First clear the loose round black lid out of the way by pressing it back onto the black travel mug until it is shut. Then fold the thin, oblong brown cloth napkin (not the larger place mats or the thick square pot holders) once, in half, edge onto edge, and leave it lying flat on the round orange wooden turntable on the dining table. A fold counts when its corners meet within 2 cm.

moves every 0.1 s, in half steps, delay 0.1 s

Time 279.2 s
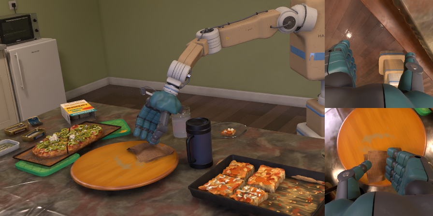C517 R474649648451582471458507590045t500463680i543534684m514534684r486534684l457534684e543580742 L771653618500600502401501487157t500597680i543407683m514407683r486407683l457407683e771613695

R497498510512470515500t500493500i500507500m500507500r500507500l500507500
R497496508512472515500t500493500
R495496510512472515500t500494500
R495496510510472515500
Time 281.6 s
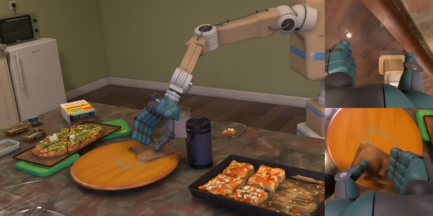C517 R474656655448577465430484569061t500455680i543542684m514542684r486542684l457542684e542577750 L771653618500600502401501486157t500597680i543407683m514407683r486407683l457407683e771613695

R513494523
R513492523
R513492521
R513492521
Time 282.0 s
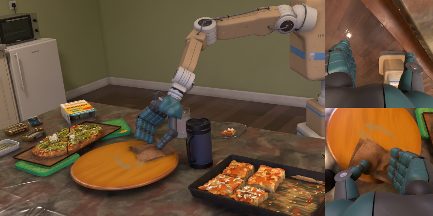C517 R477656658448577465430484569062t500455680i543542684m514543684r486543684l457542684e542570752 L771653618500600502401501487157t500597680i543407683m514407683r486407683l457407683e771613695

R513492521
R512492519
hold
hold
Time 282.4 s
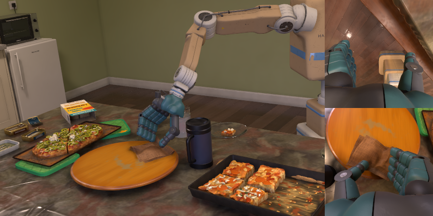C517 R478656661448577465429484569062t500455680i543542684m514542684r486542684l457542684e542565753 L771653618500600502401501487157t500597680i543407683m514407683r486407683l457407683e771613695

hold
hold
hold
R502484506t500501500i500499500m500499500r500499500l500499500
R500476506t500506499i500497499m500497499r500497499l500497499
